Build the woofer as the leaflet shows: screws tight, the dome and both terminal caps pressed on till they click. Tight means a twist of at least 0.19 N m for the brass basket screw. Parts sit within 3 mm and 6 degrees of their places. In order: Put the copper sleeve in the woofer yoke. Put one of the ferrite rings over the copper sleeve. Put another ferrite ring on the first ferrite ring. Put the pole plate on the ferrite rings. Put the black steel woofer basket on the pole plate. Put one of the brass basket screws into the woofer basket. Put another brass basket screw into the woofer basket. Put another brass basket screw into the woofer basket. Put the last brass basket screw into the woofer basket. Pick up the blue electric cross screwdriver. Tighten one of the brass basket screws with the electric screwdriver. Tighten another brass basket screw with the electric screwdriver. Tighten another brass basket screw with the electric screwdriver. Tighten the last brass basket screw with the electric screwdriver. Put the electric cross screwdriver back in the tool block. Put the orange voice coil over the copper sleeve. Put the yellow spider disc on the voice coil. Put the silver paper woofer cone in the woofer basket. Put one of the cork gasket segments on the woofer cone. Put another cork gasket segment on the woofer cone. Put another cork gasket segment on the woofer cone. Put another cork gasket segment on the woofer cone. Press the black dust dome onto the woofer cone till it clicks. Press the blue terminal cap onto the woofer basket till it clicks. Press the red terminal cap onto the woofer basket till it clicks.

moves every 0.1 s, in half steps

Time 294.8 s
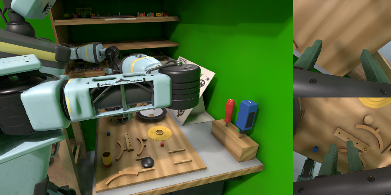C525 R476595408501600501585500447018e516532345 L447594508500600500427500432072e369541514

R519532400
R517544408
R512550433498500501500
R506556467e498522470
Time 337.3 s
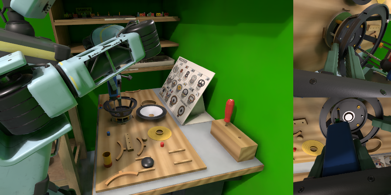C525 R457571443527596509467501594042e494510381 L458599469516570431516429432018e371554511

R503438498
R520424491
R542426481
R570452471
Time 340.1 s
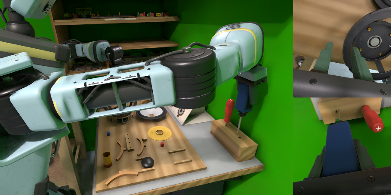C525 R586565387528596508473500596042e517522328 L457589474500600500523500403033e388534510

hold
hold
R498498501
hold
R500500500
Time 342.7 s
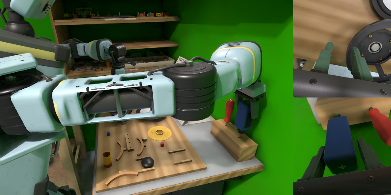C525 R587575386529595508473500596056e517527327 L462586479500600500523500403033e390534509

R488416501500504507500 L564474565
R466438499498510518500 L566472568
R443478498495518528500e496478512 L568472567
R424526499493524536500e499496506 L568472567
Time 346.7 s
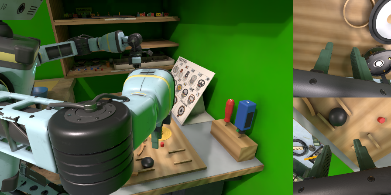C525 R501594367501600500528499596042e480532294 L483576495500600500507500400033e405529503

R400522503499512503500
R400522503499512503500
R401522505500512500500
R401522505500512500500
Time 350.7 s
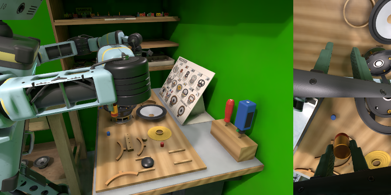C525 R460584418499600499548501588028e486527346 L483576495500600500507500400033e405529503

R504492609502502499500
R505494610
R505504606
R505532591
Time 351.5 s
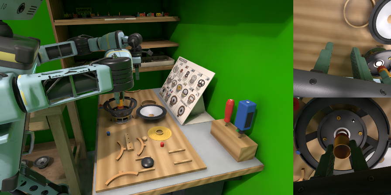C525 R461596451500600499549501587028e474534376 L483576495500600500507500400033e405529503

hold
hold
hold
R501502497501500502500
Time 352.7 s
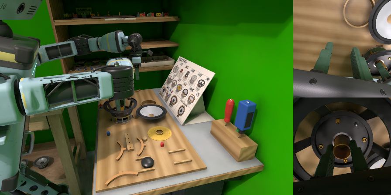C525 R461605451499600501549499587028e475539375 L483576495500600500507500400033e405529503

R500500500500500500515
R500500500500500500510
hold
hold
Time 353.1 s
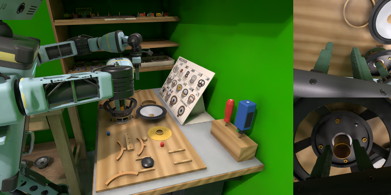C525 R461605451499600501549499587038e475539375 L483576495500600500507500400033e405529503

R500484500
R500454500
R512432492500502500500
R530428477498506501500
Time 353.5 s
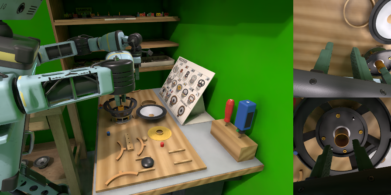C525 R463594450499600501550499586038e476535373 L483576495500600500507500400033e405529503

R554450463498510501510
R575486446500514500500
R586510438500516500500
R590516436500516500500
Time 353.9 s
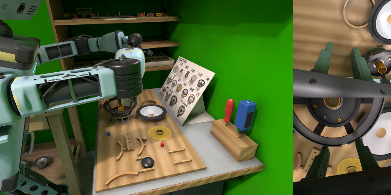C525 R479591438499600501559499581048e482532362 L483576495500600500507500400033e405529503

R588516437497516499500
R588516437497516499500
R588518437500516500500e516502445
R588524437500516500500
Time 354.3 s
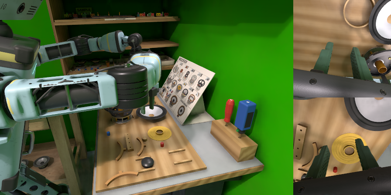C525 R499595424499600501568500573048e486533349 L483576495500600500507500400033e405529503

R576538445499514498500
R560564456499510498500
R540574473500506500500
R516570489
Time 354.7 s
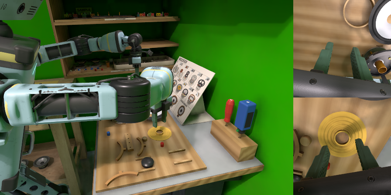C525 R510609416499600500573500568048e487539343 L483576495500600500507500400033e405529503

R503548498499502498500
R498522501
hold
hold
hold
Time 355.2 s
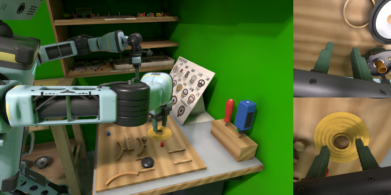C525 R510613416500600500574500568048e487543344 L483576495500600500507500400033e405529503

R498518501
R497532499
R497530499
R500514500
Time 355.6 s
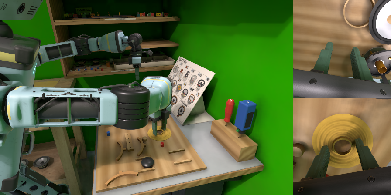C525 R509618416500600500574500568048e486545345 L483576495500600500507500400033e405529503

hold
hold
R500500500500500500460
R502500499500500500460
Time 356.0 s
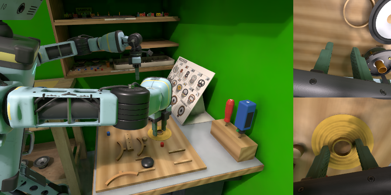C525 R509619416500600500573500568040e486545345 L483576495500600500507500400033e405529503

R502500499500500500460
R500500500500500500465
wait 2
R500470500
R498436501
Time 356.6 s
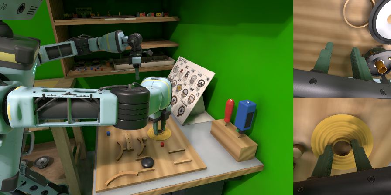C525 R509616416500600500573500568035e486544344 L483576495500600500507500400033e405529503

R496410505
R485404510
R465412524
R442430540
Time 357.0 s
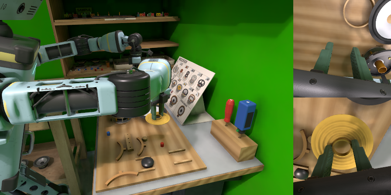C525 R506597419500600500574500568035e487535344 L483576495500600500507500400033e405529503

R425460554
R418482561e488484550
R414496562e484490555
R412498563501502502500
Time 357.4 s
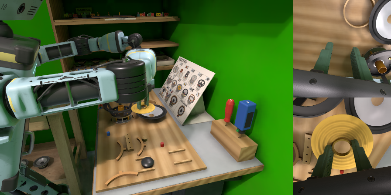C525 R489591431500600500574500568035e485531354 L483576495500600500507500400033e405529503

R412498563
R412502563
R415504563
R419510558
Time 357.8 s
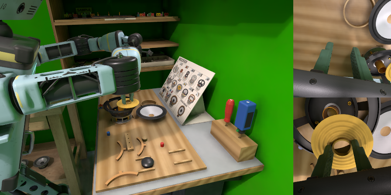C525 R470591445500600500574500567035e479531368 L483576495500600500507500400033e405529503

R442524542
R470536523
R488526508
hold
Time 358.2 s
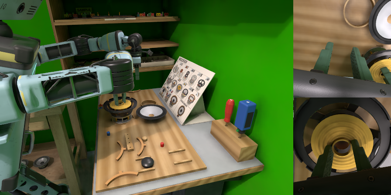C525 R461597451500600500574500567035e475535375 L483576495500600500507500400033e405529503

R500500500
hold
hold
R500502500
R498504501
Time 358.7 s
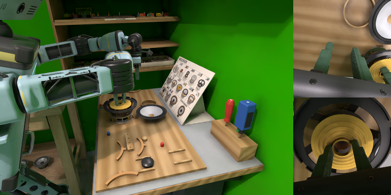C525 R461597451500600500574500567035e475535375 L483576495500600500507500400033e405529503

R498512501
R500518500
R500518500
R500512500
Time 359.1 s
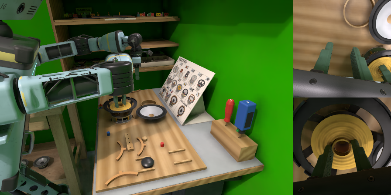C525 R461600451500600500574500567035e474536375 L483576495500600500507500400033e405529503

hold
hold
hold
R500514500
R500526500
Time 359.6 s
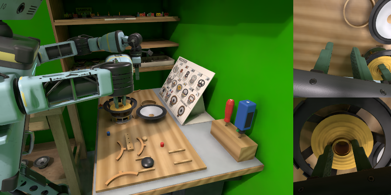C525 R461602451500600500574500567035e474537375 L483576495500600500507500400033e405529503

R500526500
R501518502502500499500
hold
R500502500500500500514
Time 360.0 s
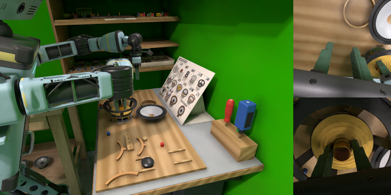C525 R461606451500600501574499567035e474539375 L483576495500600500507500400033e405529503

R500500500500500500509
hold
hold
R502496499
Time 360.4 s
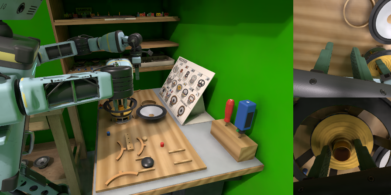C525 R461606451500600501574499567044e474539375 L483576495500600500507500400033e405529503

R500470500
R499442498 L502502496500500500540
R500420490500504500500 L509514482500500500540
R502414474500510500475 L518530463500500500540
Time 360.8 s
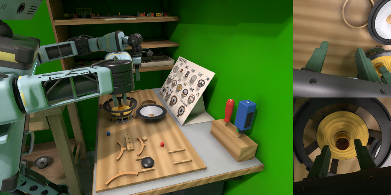C525 R461595450500600501575499566044e475534374 L483577493500600500508500400058e406529502

R509444443498520501500 L528542445500502500536
R512484414498530501500 L534550436
R513514402498536501500e539496412 L536554432
R513526399498538501500 L535554430
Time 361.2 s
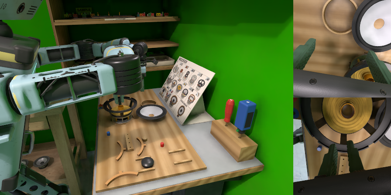C525 R463589434500600501587499550019e483529359 L490588480500600500507500400094e414534494

R511534400498536501500 L533554431500502500500
R511536403498536501500 L534554433
R513536402498536501500 L536552432
R513534402500536500500 L535550435
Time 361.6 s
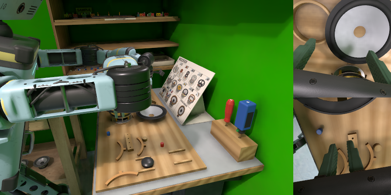C525 R466596413500600500597500524019e488532339 L497600465499600500506500400094e422540482

R513534402500536500500 L529542446
R511536400498536501500e498512402 L520530462501502497500
R510538406498534501500e493512408 L509516482
R511542413498532501500e487516414
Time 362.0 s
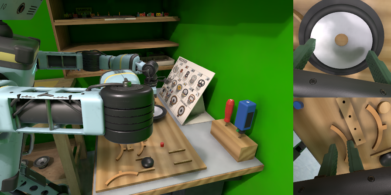C525 R468604392500600501600500498019e488535318 L502607456500600500505500400094e426544472

R507546439498522501500 L501500502500500500500
R503544469500512500500
R502528489
hold
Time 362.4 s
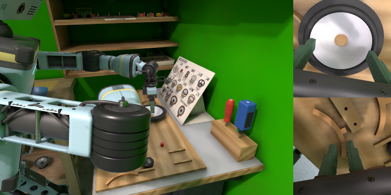C525 R469612383500600500599501486019e486540309 L502607456500600500505500400094e426544472

R501500502
hold
R500504500 L500502500
R501516502 L498514501
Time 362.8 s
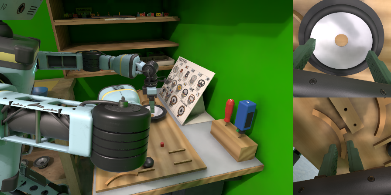C525 R469613383500600500599500486019e486540309 L502607456500600500505500400094e426544472

R501530502 L496528501
R501526502 L496526501
R500514500500498500500 L500514500
R500506500
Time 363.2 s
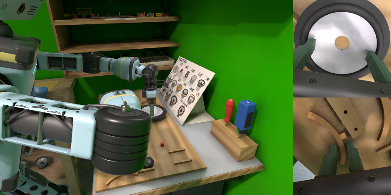C525 R469617383500600500599500487019e486542310 L501611456500600500505500400094e426546472

hold
hold
R500498500500500500481 L500500500498500501513
hold
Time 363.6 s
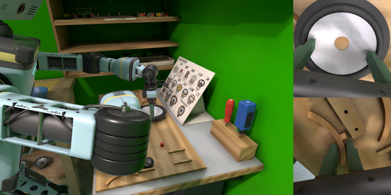C525 R469618383500600500599500487011e486542310 L501611456500600500505500400100e426547471

hold
hold
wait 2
L500472500
L500440500
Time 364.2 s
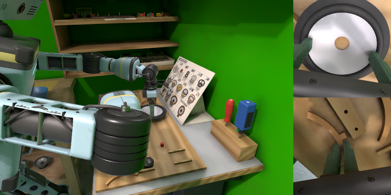C525 R469618383500600500599500487008e486542310 L501609456499600499505499400104e426546472

R500500500 L500416500
L494408499
L481408496
L462420494500502500500
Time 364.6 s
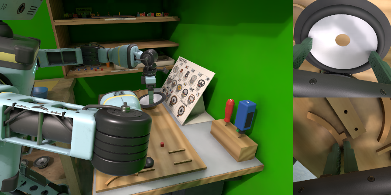C525 R469618383500600500599500487008e486542310 L500590456500600500505500400105e425536477

L438452491
L417484489499504503500
L406500487499504503500
L401502486498504501500
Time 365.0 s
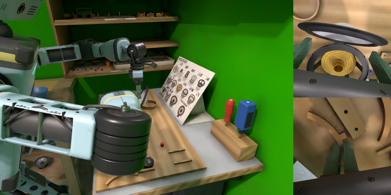C525 R469618383500600500599500487008e486542310 L484584454500600500502500400107e416533492

L398504485498504501500
L401510486499504503500
L424524489499504503500
L457536493
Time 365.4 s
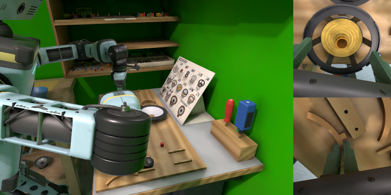C525 R469618383500600500599500487008e486542310 L464586452501600501499501400107e406535503

L483532497
L496514498
hold
hold
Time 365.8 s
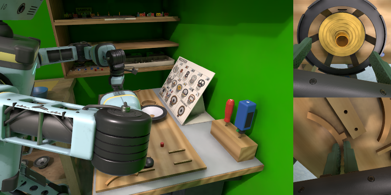C525 R469618383500600500599500487008e486542310 L462590451500600500499500400107e405537504

hold
hold
hold
L524500503500500500487
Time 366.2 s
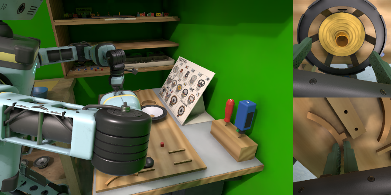C525 R469618383500600500599500487008e486542310 L462590451500600500499500400107e405537504

L552500505500502500500
L576500508
L589500509
L596500509501502497500
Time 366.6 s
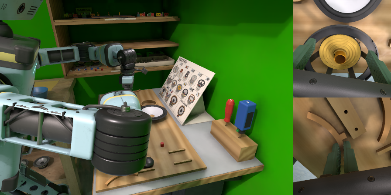C525 R469618383500600500599500487008e486542310 L477590453499600500498500400094e412537496

L596500509
L589506509
L583514508502502499500
L568538507
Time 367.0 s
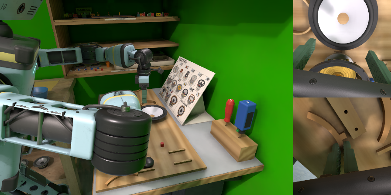C525 R469618383500600500599500487008e486542310 L495592454499600500497500400094e423537480

L547562504
L525568505
L509556503
L503534501
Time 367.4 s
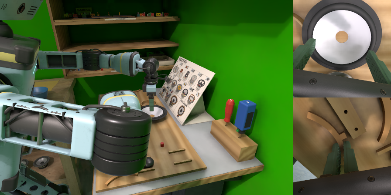C525 R469618383500600500599500487008e486542310 L502604455499600500497500400094e426543471

L500514500
hold
hold
L500518500
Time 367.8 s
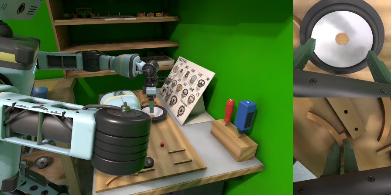C525 R469618383500600500599500487008e486542310 L502606455500600500496500400094e426544471

L500534500
L500532500
L500516500499500498514
hold
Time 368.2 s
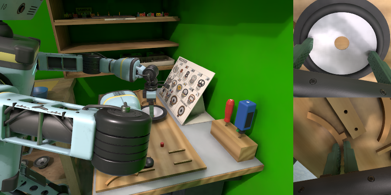C525 R469618383500600500599500487008e486542310 L502611455500600500496500400104e426547470

hold
hold
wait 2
L500472500
L500442500
